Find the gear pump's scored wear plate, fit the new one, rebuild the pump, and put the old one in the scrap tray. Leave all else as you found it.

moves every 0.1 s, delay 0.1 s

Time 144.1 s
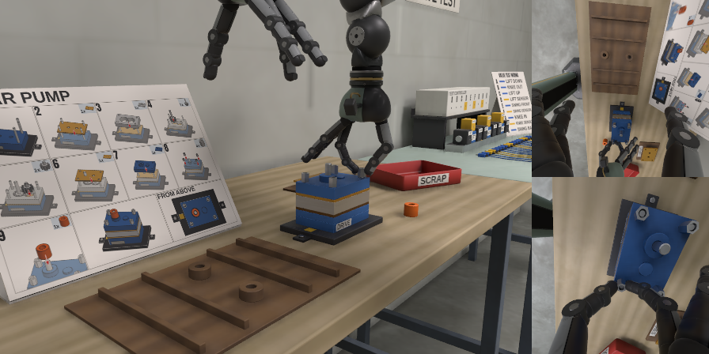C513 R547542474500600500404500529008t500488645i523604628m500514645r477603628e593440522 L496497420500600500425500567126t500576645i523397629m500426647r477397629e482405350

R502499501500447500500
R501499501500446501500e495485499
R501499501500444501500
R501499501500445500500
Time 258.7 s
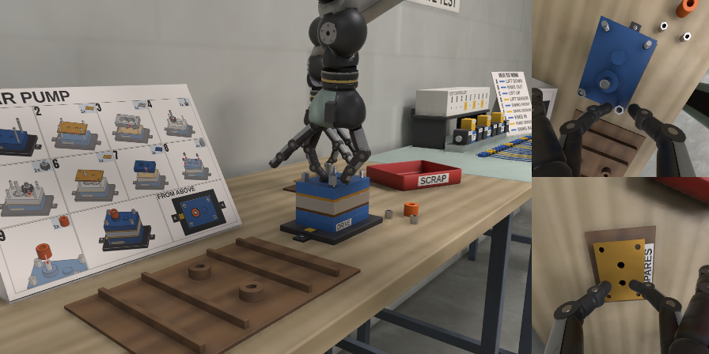C513 R537553547500600499575500434024t500478645i523603629m500520647r477602629e596439523 L532540454499599514591506459022t500520645i523398629m500481647r477397629e491418408

hold
Lt500493500i500499499m500510497r500499499
hold
Lm500510497
Lm500509496
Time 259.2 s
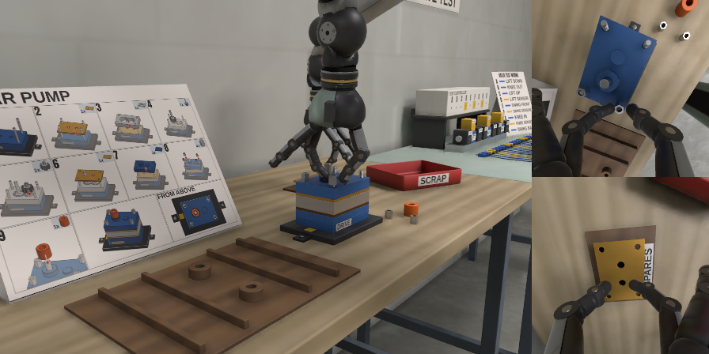C513 R536553547500600499575500434024t500478645i523603629m500520647r477602629e596439523 L532541454499599514591506460012t500515645i523397628m500486645r477396628e491418408

Lt500498500m500509496
Lt500497499
Lt500495499
Lt500494498
Lt500494498
Lt500494497
Lt500494497
hold
L501499499500498500500
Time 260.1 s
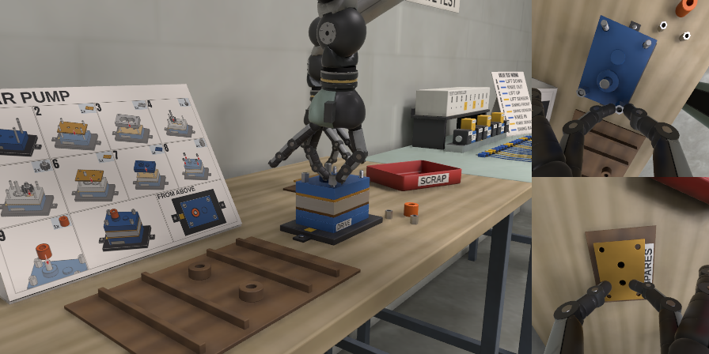C513 R536553547500600499575500434024t500478645i523603629m500520647r477602629e596439523 L532541454500599514591506460009t500513645i523397628m500486645r477396628e491418408

L501500499500491499500
L501500500501482498500
L501499500501466496500
L501499500501451493500
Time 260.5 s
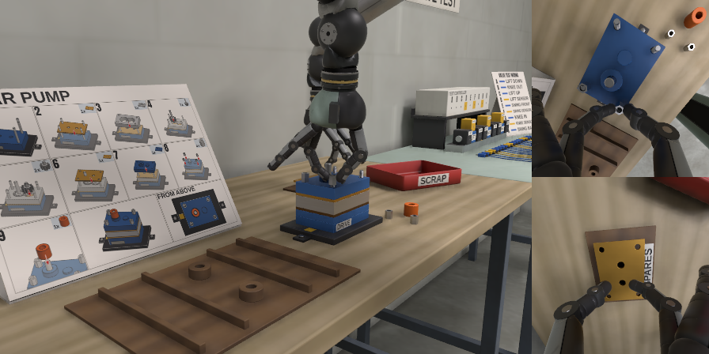C513 R537553547500600499575500434024t500478645i523603629m500520647r477602629e596439523 L532541455499599514599503489009t500512645i523397628m500486645r477396628e490421407

L501499500501445492500
L501499500501443492500e495513492
L501499500501444493500
L501499500500444493500
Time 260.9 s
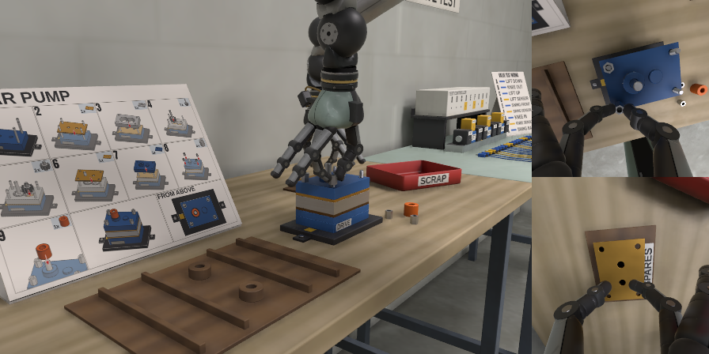C513 R536553547500600499575500434024t500478645i523603629m500520647r477602629e596439523 L532541455499599515581493559009t500513645i523397628m500487644r477396628e488426404

L500499500500443492500
L500499500501443492500
L500500499501443492500
L500500499501442492500e498514492
